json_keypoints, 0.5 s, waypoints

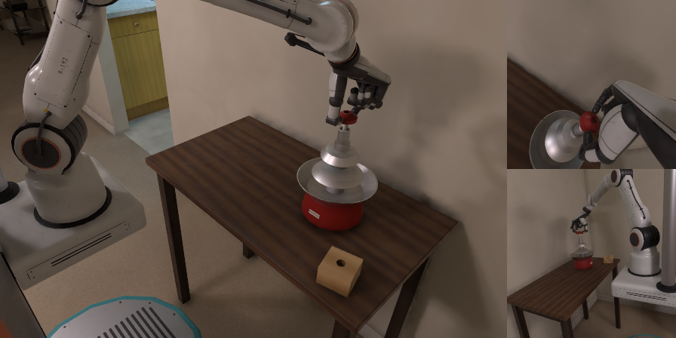R 647 -331 305, 2 0 -100, 100 0 2, 29, tips 23 32 157, 23 101 159, 9 63 89, -15 60 80, -31 60 72. Camera -99 -791 741, 56 60 -57, 73 -68 1
{"arm": {"points": [644.0, -330.4, 425.3, 622.3, -330.5, 304.8, 671.2, -330.6, 305.9], "thumb": [23.1, 32.0, 157.1], "index": [23.3, 101.3, 158.7], "middle": [8.8, 63.2, 88.8], "ring": [-14.6, 60.2, 79.7], "little": [-31.2, 59.6, 72.2]}}

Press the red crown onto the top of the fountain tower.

{"arm": {"points": [643.5, -330.9, 394.6, 630.1, -331.0, 274.2, 663.5, -331.0, 275.1], "thumb": [22.7, 36.0, 156.6], "index": [23.1, 98.0, 158.2], "middle": [8.8, 62.7, 89.5], "ring": [-14.8, 59.8, 79.8], "little": [-30.3, 59.2, 72.5]}}
